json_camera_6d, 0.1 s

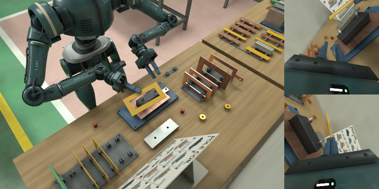R -17 -14 954, 87 45 -22, -3 -40 -92, 1. L 68 -101 1048, 50 83 -24, -61 53 59, 25. Base. Camera 868, 1 -63 -78
{"right": {"position": [-0.017, -0.014, 0.954], "rotation": [0.497, -0.802, 0.330, -0.031, -0.397, -0.917], "gripper": 0.001}, "left": {"position": [0.068, -0.101, 1.048], "rotation": [-0.622, 0.148, -0.769, -0.605, 0.531, 0.592], "gripper": 0.025}, "base": [0.000, 0.000, 0.000]}

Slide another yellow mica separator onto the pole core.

{"right": {"position": [-0.003, -0.036, 0.987], "rotation": [0.362, -0.757, 0.543, 0.006, -0.581, -0.814], "gripper": 0.000}, "left": {"position": [0.116, -0.108, 1.043], "rotation": [-0.342, 0.158, -0.926, -0.766, 0.524, 0.372], "gripper": 0.025}, "base": [0.000, 0.000, 0.000]}
